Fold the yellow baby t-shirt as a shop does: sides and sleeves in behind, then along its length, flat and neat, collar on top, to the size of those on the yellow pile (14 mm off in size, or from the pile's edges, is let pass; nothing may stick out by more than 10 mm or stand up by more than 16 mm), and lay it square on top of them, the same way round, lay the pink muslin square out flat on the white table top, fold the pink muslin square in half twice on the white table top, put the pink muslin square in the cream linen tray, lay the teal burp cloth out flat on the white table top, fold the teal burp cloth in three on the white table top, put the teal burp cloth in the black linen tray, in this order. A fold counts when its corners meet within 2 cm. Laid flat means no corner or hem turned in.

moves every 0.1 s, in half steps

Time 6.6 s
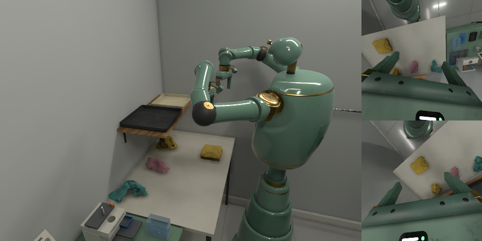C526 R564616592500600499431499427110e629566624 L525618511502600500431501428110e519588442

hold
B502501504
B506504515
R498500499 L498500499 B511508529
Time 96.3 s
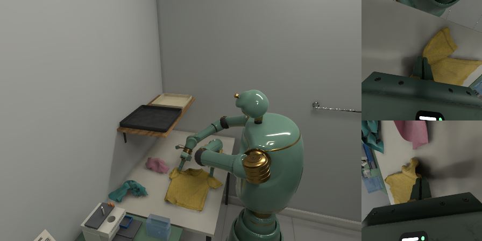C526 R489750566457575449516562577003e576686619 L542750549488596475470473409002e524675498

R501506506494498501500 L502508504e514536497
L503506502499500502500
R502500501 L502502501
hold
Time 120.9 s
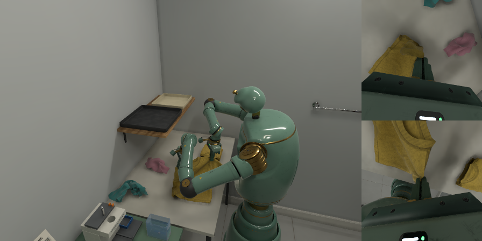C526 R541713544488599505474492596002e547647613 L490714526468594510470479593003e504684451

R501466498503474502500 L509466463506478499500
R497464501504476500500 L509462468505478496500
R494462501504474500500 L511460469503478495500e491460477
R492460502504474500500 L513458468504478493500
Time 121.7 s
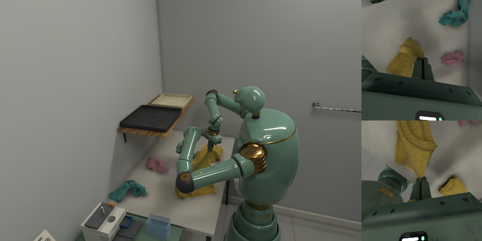C526 R538696545484599505439486578002e551632614 L495697513471595507439476576003e500665439

R477452506507470500500 L517452470505472492500
R476452508506470502500 L518450471505472492500
R475454510506472502500 L520450473505474492500
R473454509504472500500 L519452474505474492500
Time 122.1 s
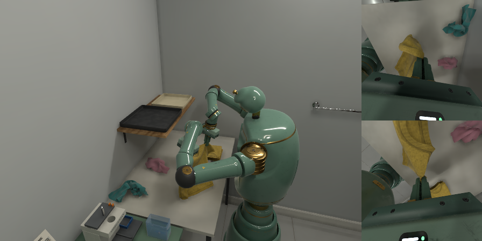C526 R532686547482598506423482562002e554624614 L499686506475597505424477561003e501653433

R474456507504472500500 L518454476504474491500
R474458507504474500500 L516456479503474492500e508458484
R476458508506476502500 L516458479504476493500
R477460506504478500500 L515462481504478493500
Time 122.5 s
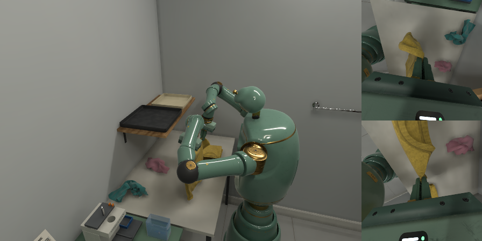C526 R527677549481598506413480545002e557618614 L502677502479598505413479545003e503643429

R478464505504480500500 L515464481503480495500
R480468506504482500500 L513468484503482495500
R482472505504482500500 L510472485503484495500
R487476506502486501500 L508476488502488497500
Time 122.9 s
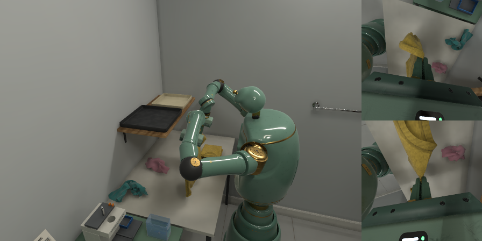C526 R522670550480598506407479531002e559614613 L505670498482598505407482533003e506637425

R491482503502490501500 L507482490501490498500
R496490502502494501500 L505490496499494497500
hold
hold
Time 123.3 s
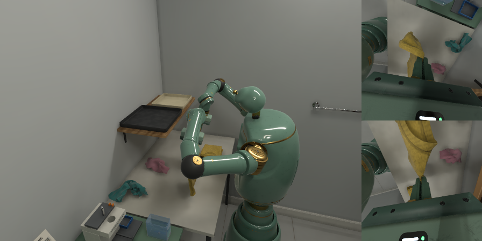C526 R521668550479598506406479527002e560613613 L506668497484599504406483528003e507634425

hold
L501498498
hold
hold
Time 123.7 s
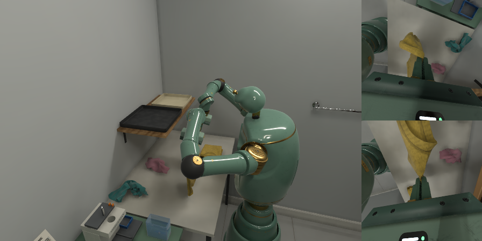C526 R521668550479598506406478527002e560613613 L506668497484599504406483529003e507634424

hold
hold
hold
hold
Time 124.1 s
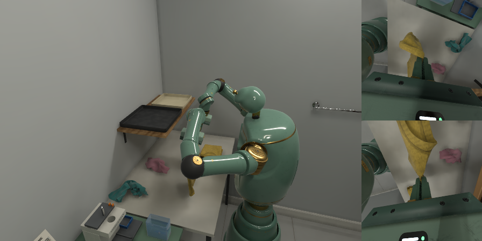C526 R521668550479598506406478527002e560613613 L505668497484599504406483529003e507634424

R500498500
hold
hold
hold
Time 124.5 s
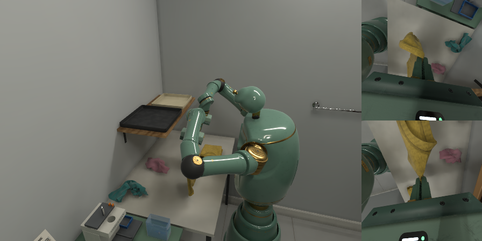C526 R521668550479598506406478527002e560613613 L505668497484599504406483529003e507634424

hold
hold
hold
hold
hold
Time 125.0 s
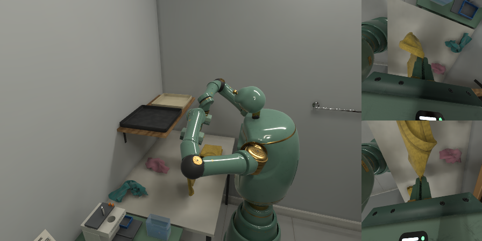C526 R521668550479598506406478527002e560613613 L505668497484599504406483529003e507634424

hold
hold
B500503500
B498513500
B497525501
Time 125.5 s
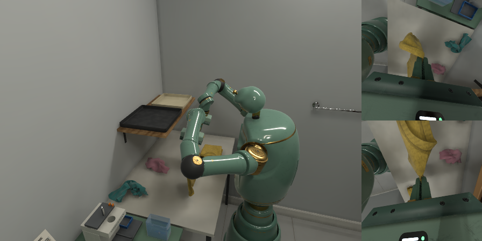C526 R520668549479598505406478527002e560613611 L505668496484599504406483529003e506634422

B496533501
B496536501
B496533501
B497524501
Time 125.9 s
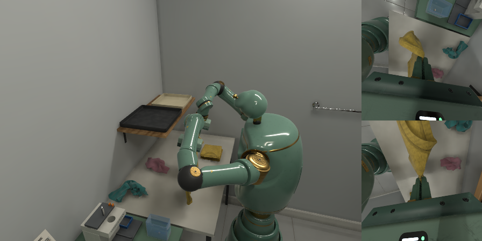C526 R517668533479598506406478526002e557613597 L502668480484599504406483528003e504634408

hold
hold
hold
hold
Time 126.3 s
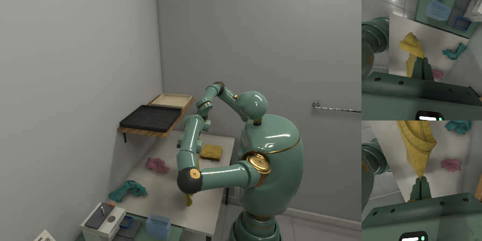C526 R517668532479598506406478526002e556613594 L502668478484599504406483528003e503634405

hold
hold
hold
hold
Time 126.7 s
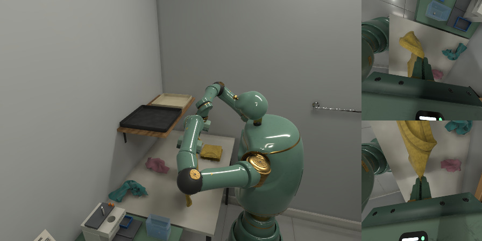C526 R517668531479598506406478526002e556613594 L502668478484599504406483528003e503634405

hold
hold
hold
hold
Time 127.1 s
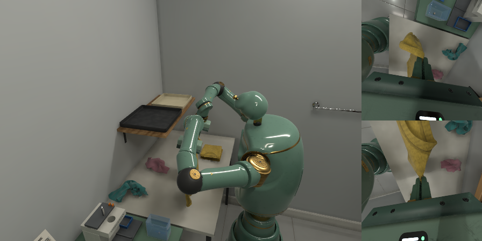C526 R517668531479598506406478526002e556613594 L502668478484599504406483528003e503634405

hold
hold
R492500495502492501500 L506500494500492500500
R482500488503486502500 L509500489500484500500
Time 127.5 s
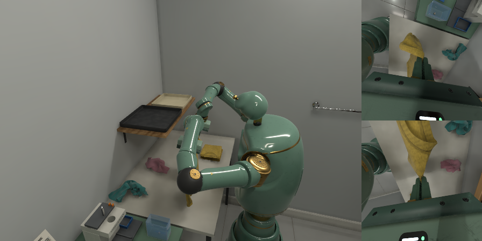C526 R516668531479598506405478524002e556613594 L502668477484599504405483526003e504634405

R473500483503480502500 L513500484503480499500
R467498481502478504500 L514498483503478499500
R464500479504474505500 L516498482501474498500
R462500478504472505500 L519500481501472498500
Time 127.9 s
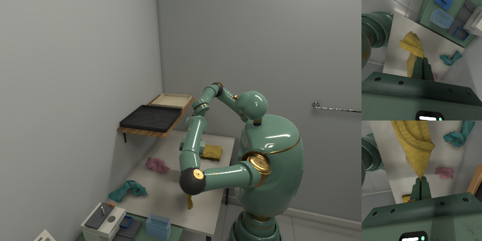C526 R509668527476597505403476508002e553613589 L505668474484599502402483510003e506632402

R460500477504472505500 L521500478501470498500
R457500475504470505500 L520500477500470500500
R455500473504468505500 L519500479502468501500
R455500473506468506500 L517500480503468499500
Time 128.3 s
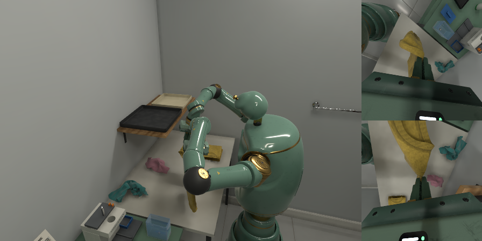C526 R500668521472596502405473486002e549614584 L508668469483599500402483488003e509628398

R457498475506468506500 L517500480501468498500
R458498473504468505500 L517500480501468498500
R459500471504470505500 L515500484503468499500
R462500471503470507500 L513500487503468499500
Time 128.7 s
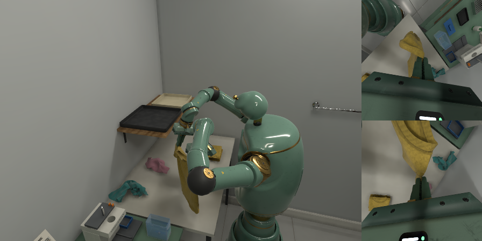C526 R491668516469595499412471463002e545615577 L512668465484599497408484465003e513626395

R465500470503472507500 L511500490501470498500
R468500472504472505500 L509500494501472498500
R469500470506474506500 L507500497502474501500
R469500470506474506500 L506500499503474502500
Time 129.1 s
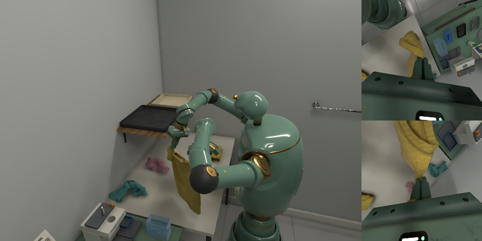C526 R483669510467594495422470445002e542617571 L513669464485599495417485446003e514624394

R470502469506474506500 L504500500503472502500
R470502466506474506500 L505500503503472502500
R471500464507474507500 L506502506502472504500
R471500464507472507500 L505502508502472504500
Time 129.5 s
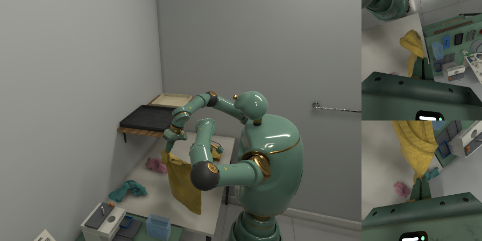C526 R476669502464593493436470430002e540619564 L514669464484599494431485430003e515621395

R472502465506472506500 L505502508503472502500e495492511
R472504465506474506500 L505502508503472502500
R473504464506474506500 L505502508503474502500
R475502465506476506500 L506502509503474502500
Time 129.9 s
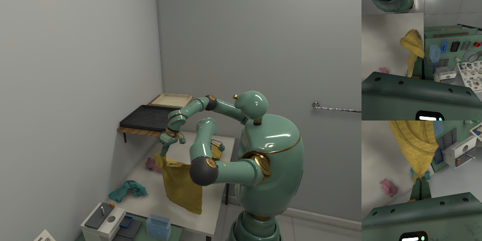C526 R471670496463592490450471418002e538622555 L514670466484598493445485418003e514618398

R477502469504478505500 L506502509503476502500
R481502471504478505500 L505502508502478501500
R481502474504480505500 L506502506502480501500
R484500477504484505500 L506502506502482501500
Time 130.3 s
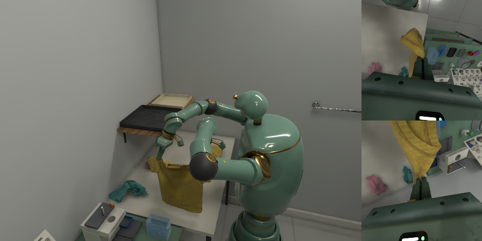C526 R466671489462592487466473410002e536625548 L515670468484598492460486410003e514616400

R486500481502486504500 L504502505502486501500
R490500486502490504500 L502500504502490501500
R495500492 L502500501502494501500
hold
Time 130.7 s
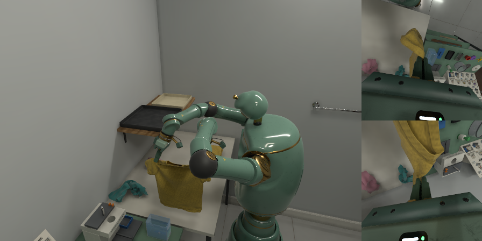C526 R463671486461591486474474407002e536627544 L516671468484598492469487406003e514614401

R500498500
L502498501
R502498501500498500500
hold
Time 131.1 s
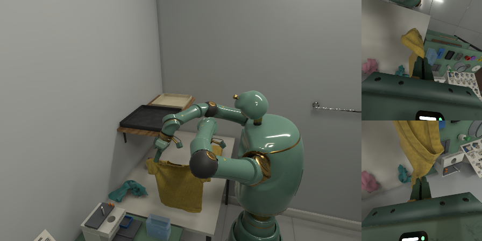C526 R463671486461591486474474407002e536627544 L516671468484598492469487406003e515614401

hold
hold
R500500500
hold
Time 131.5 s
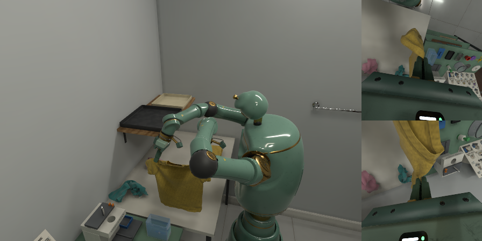C526 R463671486461591485475474407002e536627544 L516671468484598492469487406003e515614401

hold
hold
hold
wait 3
R500504493497500501500 L500504496498498499500
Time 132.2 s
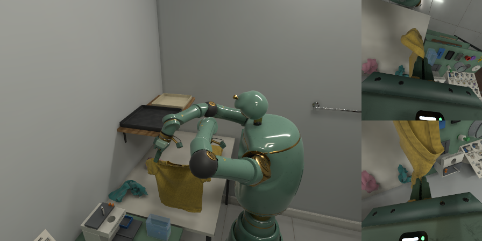C526 R463671486461591485475474407002e536627544 L516671468484598492469487406003e515614401

R499510487494500501500 L499512490496498500500
R498516482493498500500 L496516483494500498500
R496518481490498501500 L498518482493500496500
R494520480490498501500 L498520482493498496500
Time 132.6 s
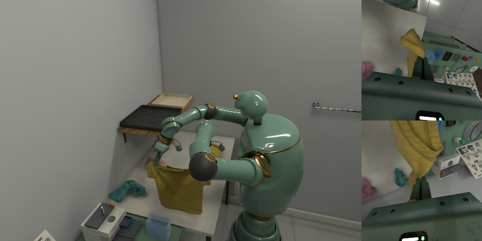C526 R462674482461590480476469408002e535630543 L515674465486598488469484406003e514616400

R496520481490498501500 L498522482492498497500
R498522484490498501500 L500520486494498498500
R499520490492498502500 L501518491494500498500
R502518501497500501500 L503518499495500497500
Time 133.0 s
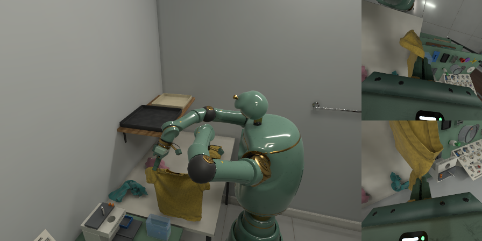C526 R461680479461588474477463410002e534634544 L514679462488598483469480407003e513618400

R503516509 L503516509498500496500
R507516519503500499500 L505514518499498494500
R510516525 L510514525
R511514531 L513516532499500497500
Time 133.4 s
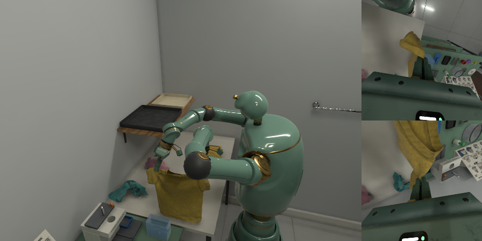C526 R463683483461589475477464410002e534635549 L516683466491598481469480407003e510618405

R513514535501500498500 L513516535499500497500
R514516538 L512516536500498496500e480506546
R513516539503500499500 L514516538500498496500
R512516536 L512516536499500497500
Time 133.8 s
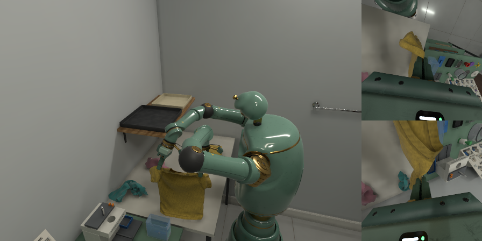C526 R465687491461589476477465409002e533635558 L518686474494598481469480407003e505619415

R512516536 L512518536
R512520534 L512520534
R511522531 L511522531
R512522529 L509522530501500498500
